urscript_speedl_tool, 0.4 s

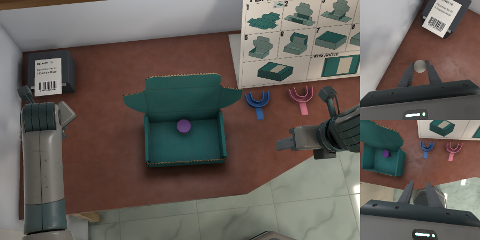R 272 909 251, -22 96 15, 97 20 10, 40. L -339 998 312, -20 96 20, 71 0 70, 38. Base. Camera 1072, 0 94 33, 100 0 0

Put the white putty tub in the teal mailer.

speedl(in_tool([0.000, 0.000, 0.000, 0.00, 0.00, 0.00]), a=5) # right
rq_move(175) # right
speedl(in_tool([-0.180, 0.175, -0.115, -0.14, 0.00, 0.52]), a=5) # left
rq_move(198) # left
set_base([0.000, 0.000, 0.000])
